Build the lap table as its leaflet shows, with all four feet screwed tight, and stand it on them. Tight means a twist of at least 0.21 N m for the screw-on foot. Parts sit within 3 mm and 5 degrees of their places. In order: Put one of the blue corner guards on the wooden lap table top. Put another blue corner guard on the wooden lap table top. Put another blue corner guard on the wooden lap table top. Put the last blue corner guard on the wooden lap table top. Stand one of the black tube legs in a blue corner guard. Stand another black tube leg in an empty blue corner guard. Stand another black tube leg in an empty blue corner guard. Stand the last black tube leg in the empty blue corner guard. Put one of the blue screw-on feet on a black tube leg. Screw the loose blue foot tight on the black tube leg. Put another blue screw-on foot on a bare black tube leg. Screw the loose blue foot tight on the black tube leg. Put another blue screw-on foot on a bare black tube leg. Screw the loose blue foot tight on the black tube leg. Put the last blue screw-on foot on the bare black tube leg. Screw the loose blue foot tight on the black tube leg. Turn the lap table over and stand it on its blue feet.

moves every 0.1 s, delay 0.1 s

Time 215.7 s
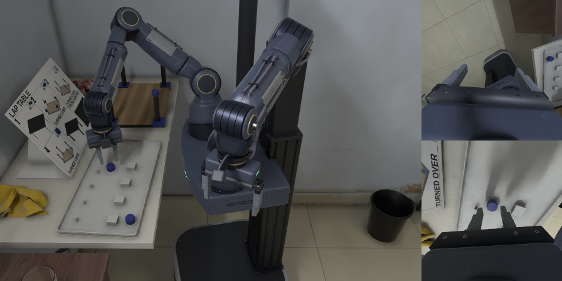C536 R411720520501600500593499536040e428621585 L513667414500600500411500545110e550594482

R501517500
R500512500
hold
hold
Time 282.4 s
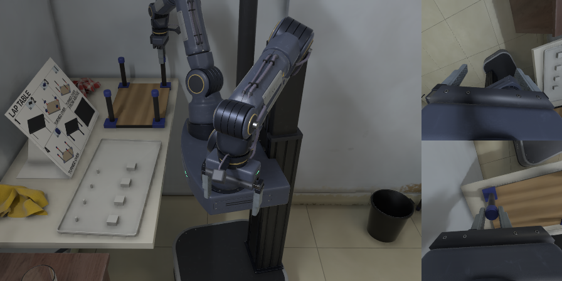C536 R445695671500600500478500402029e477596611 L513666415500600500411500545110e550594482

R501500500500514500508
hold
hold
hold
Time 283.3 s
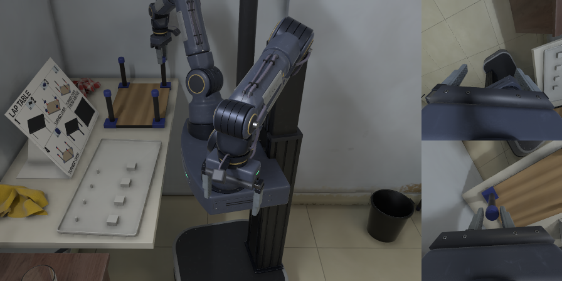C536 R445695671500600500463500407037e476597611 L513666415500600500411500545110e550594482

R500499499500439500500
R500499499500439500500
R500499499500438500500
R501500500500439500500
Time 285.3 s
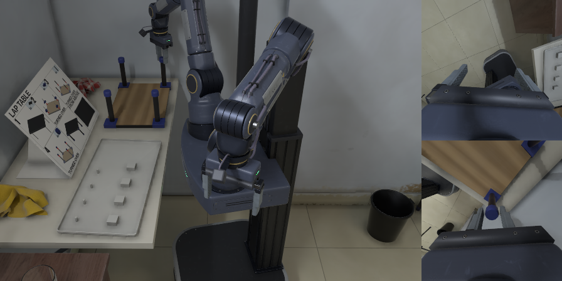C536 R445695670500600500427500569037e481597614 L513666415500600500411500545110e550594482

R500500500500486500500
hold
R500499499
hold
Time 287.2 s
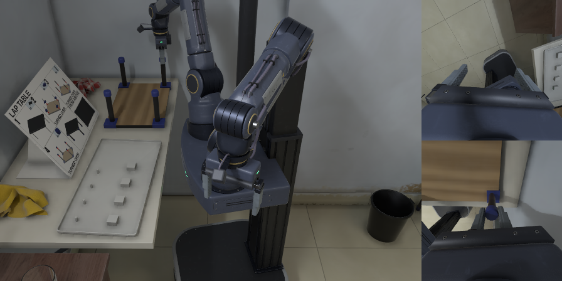C536 R445695670500600500499500600029e481597613 L513666415500600500411500545110e550594482

R501498500500562500500
R501498500500561500500
R501498500500563500500
R501498500500561500500
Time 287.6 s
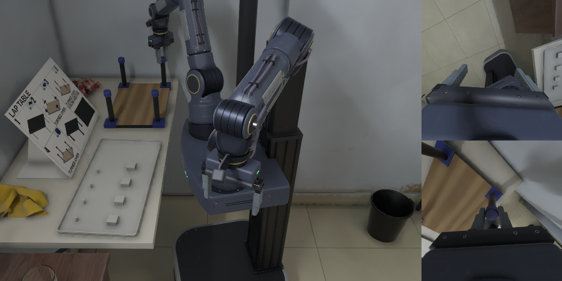C536 R444695670500600500577500564029e480597613 L513666415500600500411500545110e550594482

R501498500500563500500
R501498500500563500500
R500498500500563500500
R500498500500561500500
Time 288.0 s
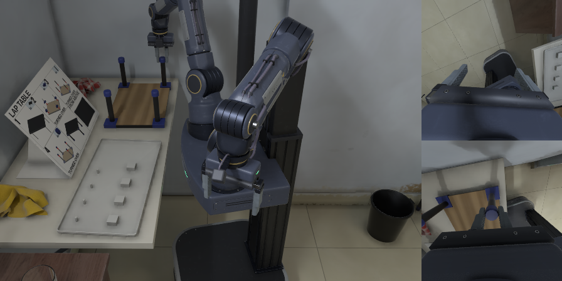C536 R444695670500600500598500482029e479597612 L513666415500600500411500545110e550594482

R500498500500561500500
R501498499500561500500
R501498499500563500500
R501498499500562500500e501499501
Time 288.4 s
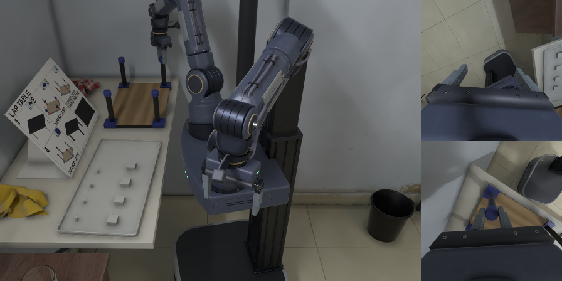C536 R445695671500600500549500413029e477597612 L513666415500600500411500545110e550594482

R501498499500560500500
R501498499500545500500
R501498499500529500515
R500498499500514500508
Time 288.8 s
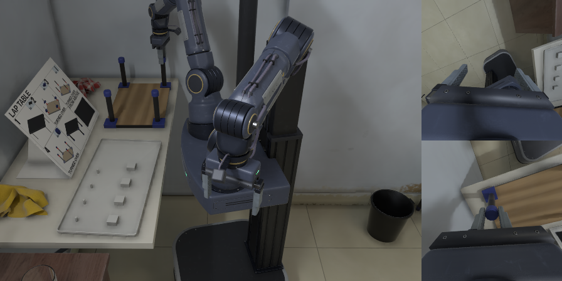C536 R445696671500600500473500404029e477596612 L513666415500600500411500545110e550594482

hold
hold
hold
hold
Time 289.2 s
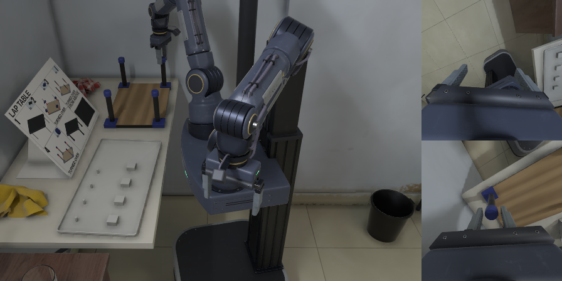C536 R445695670500600500461500408037e477596612 L513666415500600500411500545110e550594482

R501500500
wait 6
R500500500
hold
hold
hold
R500499499500476500500
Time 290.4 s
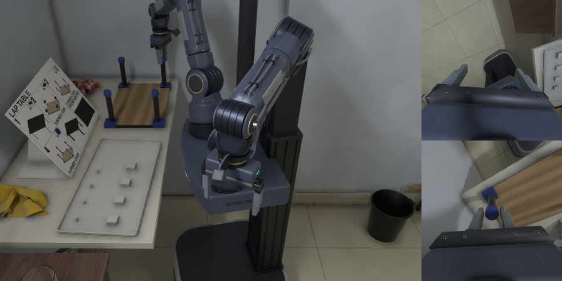C536 R445695671500600500461500408037e477596612 L513666415500600500411500545110e550594482

R500499499500452500500
R500499499500439500500
R500500500500438500500
R501500500500439500500
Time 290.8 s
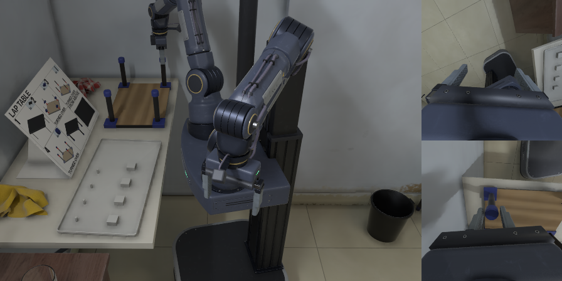C536 R445695671500600500526500403037e478596612 L513666415500600500411500545110e550594482

R501500500500439500500
R501499499500437500500
R500499499500437500500
R500499499499439500500
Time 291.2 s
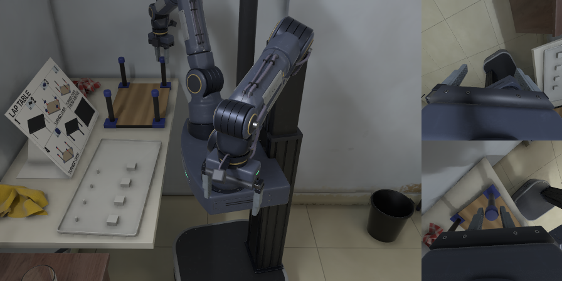C536 R445695670500600500590500457037e479596612 L513666415500600500411500545110e550594482

R501499500500438500500
R500500500500437500500
R501500500500438500500
R500500499500437500500
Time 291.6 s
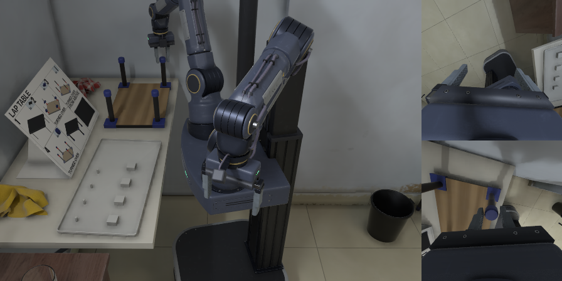C536 R445695670500600500591500542037e480596613 L513666415500600500411500545110e550594482

R501499500500438500500
R501499499500438500500
R501499499500438500500
R500499499500438500500
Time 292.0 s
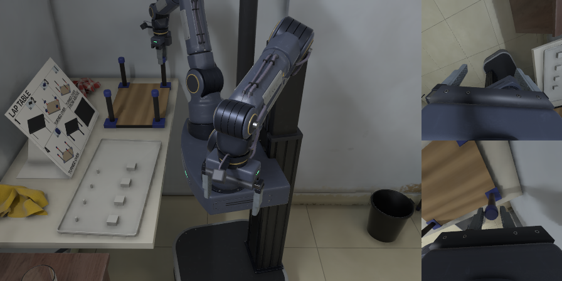C536 R445695670500600500524500597037e480597613 L513666415500600500411500545110e550594482

R500499500500439500500
R500500500500438500500
R501500499500441500500
R500499499501454500500
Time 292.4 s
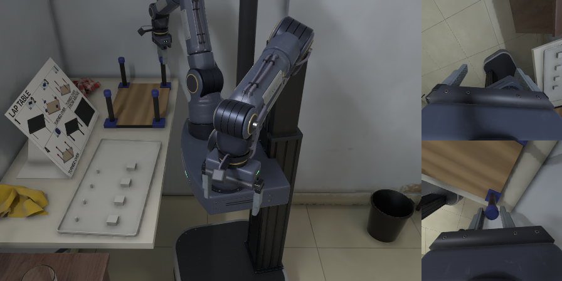C536 R445695670500600500442500581037e481597614 L513666415500600500411500545110e550594482

R500499500501472500483
R500499500500486500500
hold
hold
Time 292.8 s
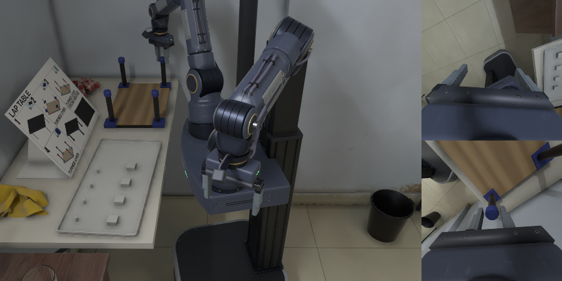C536 R445695670500600500416500555032e481597614 L513666415500600500411500545110e550594482

hold
hold
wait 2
R500500499500524500500
R500500499500549500500
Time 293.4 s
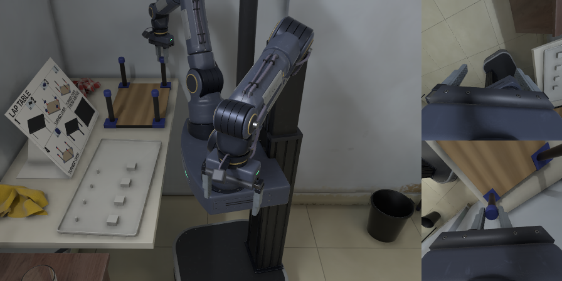C536 R445695670500600500418500557029e481597614 L513666415500600500411500545110e550594482

R500500500500561500500
R500500500500562500500
R500500500500561500500
R500500500500561500500
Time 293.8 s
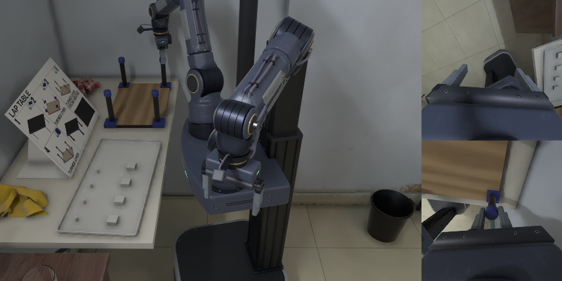C536 R445695670500600500488500599029e480597614 L513666415500600500411500545110e550594482

R500500500500562500500
R500500500500562500500
R500500501500562500500
R500500501500562500500e501501501
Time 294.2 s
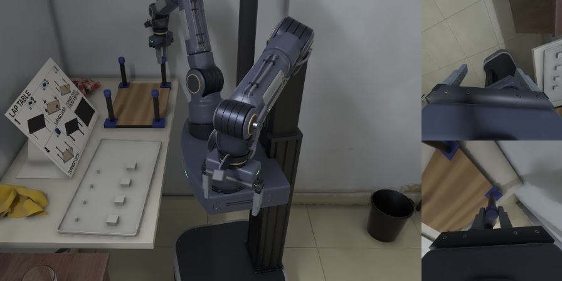C536 R445695670500600500569500572029e480596613 L513666415500600500411500545110e550594482

R500500501500562500500
R500500500500563500500
R500500500500561500500
R500500500500562500500
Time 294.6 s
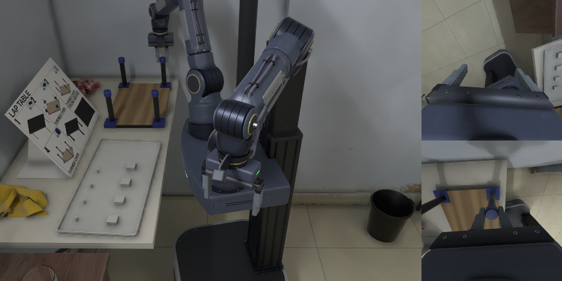C536 R445695670500600500600500493029e479597613 L513666415500600500411500545110e550594482

R500499500500561500500
R501499500500562500500
R501499500500563500500
R501500500500563500500
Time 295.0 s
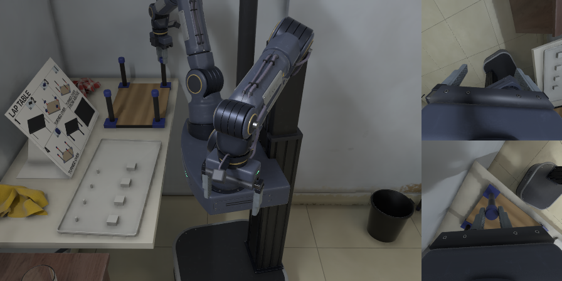C536 R445695670500600500559500419029e478597612 L513666415500600500411500545110e550594482

R501500500500563500500
R501500500500559500500
R501500500500544500500
R501500500500529500515
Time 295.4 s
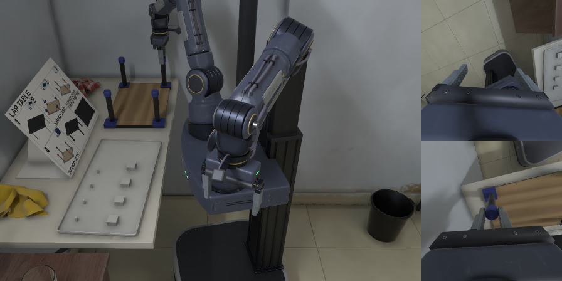C536 R445696671500600500478500402029e477597612 L513666415500600500411500545110e550594482

R500500500500514500508
hold
hold
hold
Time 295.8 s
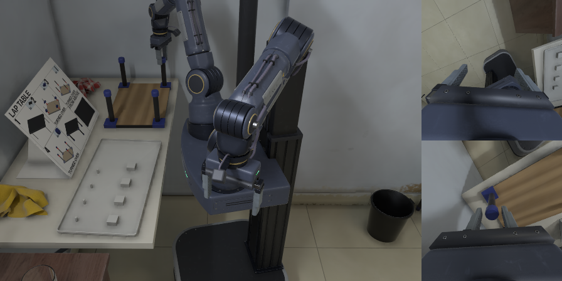C536 R445696671500600500461500408044e477597611 L513666415500600500411500545110e550594482

hold
hold
hold
R501499500500476500500
R501499500500451500500
